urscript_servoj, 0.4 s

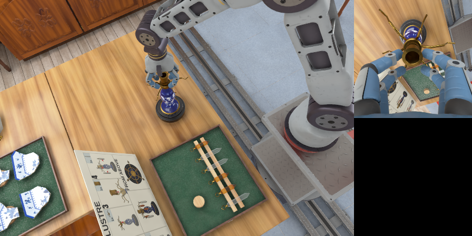R joints 48 25 106 0 49 159, 591 -393 252, 0 0 -100, -90 45 0, 34, tips 19 -25 147, 18 25 147, -18 23 146, -18 -23 146. Torso joints 494. Base. Camera 755 135 1037, -15 -42 -89, -87 48 -8
servoj([0.8352, 0.4427, 1.8414, -0.0043, 0.8560, 2.7713])
rq_move(187)
set_thumb([0.019, -0.025, 0.147])
set_index([0.018, 0.025, 0.147])
set_middle([-0.018, 0.023, 0.146])
set_ring([-0.018, -0.023, 0.146])
set_torso([0.494])
set_base([0.000, 0.000, 0.0000])

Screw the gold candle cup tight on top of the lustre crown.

servoj([0.8617, 0.4234, 1.8737, -0.0007, 0.8414, 1.7604])
rq_move(188)
set_middle([-0.018, 0.024, 0.146])
set_ring([-0.018, -0.024, 0.146])
set_base([0.000, 0.000, -0.0001])
